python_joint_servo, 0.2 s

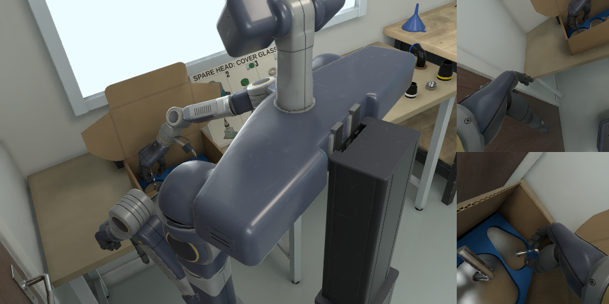R joints 20 68 -93 40 118 -42 -78, 656 -80 906, 21 4 -98, 28 96 9, 25, tips 15 27 124, 23 67 125, 6 67 125, -10 40 66, -21 39 59. L joints 6 6 4 139 6 -109 -6, 360 223 1053, 0 0 -100, -100 0 0, 96, tips 15 12 123, 24 -105 124, 6 -106 125, -10 -40 68, -22 -39 62. Torso joints 682. Base. Camera -278 492 1807, 55 -56 -62, -77 -63 -11
right.servo_j([0.353, 1.193, -1.627, 0.693, 2.064, -0.740, -1.370])
right.gripper.move(0.025)
right.move_thumb(0.015, 0.027, 0.124)
right.move_index(0.023, 0.067, 0.125)
right.move_middle(0.006, 0.067, 0.125)
right.move_ring(-0.010, 0.040, 0.066)
right.move_little(-0.021, 0.039, 0.059)
left.servo_j([0.099, 0.109, 0.072, 2.430, 0.100, -1.899, -0.109])
left.gripper.move(0.096)
left.move_thumb(0.015, 0.012, 0.123)
left.move_index(0.024, -0.105, 0.124)
left.move_middle(0.006, -0.106, 0.125)
left.move_ring(-0.010, -0.040, 0.068)
left.move_little(-0.022, -0.039, 0.062)
torso.move(0.682)
base.move(0.000, 0.000, 0.000)

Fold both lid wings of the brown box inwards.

right.servo_j([0.362, 1.205, -1.630, 0.711, 2.058, -0.743, -1.353])
right.gripper.move(0.026)
right.move_thumb(0.015, 0.026, 0.124)
right.move_index(0.024, 0.067, 0.125)
right.move_middle(0.006, 0.068, 0.125)
right.move_ring(-0.010, 0.041, 0.066)
right.move_little(-0.021, 0.040, 0.059)
left.servo_j([0.100, 0.129, 0.074, 2.421, 0.107, -1.915, -0.105])
left.gripper.move(0.094)
left.move_thumb(0.015, 0.004, 0.124)
left.move_index(0.024, -0.094, 0.125)
left.move_middle(0.006, -0.098, 0.125)
left.move_ring(-0.010, -0.041, 0.067)
left.move_little(-0.021, -0.039, 0.060)
